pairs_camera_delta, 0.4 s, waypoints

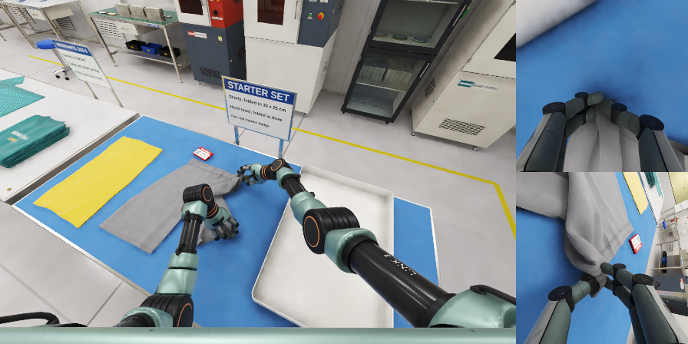R -73 17 879, -68 9 72, -27 -96 -13, 0, tips 0 -6 146, 12 5 147, -12 5 148. L -108 245 756, 35 72 59, -77 59 -26, 0, tips 0 6 140, 12 -6 142, -12 -9 143. Base. Head 0 50. Camera 756, 0 -64 -77

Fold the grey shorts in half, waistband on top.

R: position x=+0 y=+0 z=+1 rotation rx=+0.0 ry=-0.4 rz=-0.4 thumb thumb_x=+0 thumb_y=+25 thumb_z=-14 index index_x=+0 index_y=-18 index_z=-9 middle middle_x=+0 middle_y=-20 middle_z=-10 | L: position x=+2 y=+1 z=+3 rotation rx=+1.1 ry=+1.2 rz=-1.0 thumb thumb_x=+0 thumb_y=-3 thumb_z=+0 index index_x=+0 index_y=+2 index_z=+1 middle middle_x=+0 middle_y=+6 middle_z=+0 | base forward=+0 left=+0 turn_left=+0.0
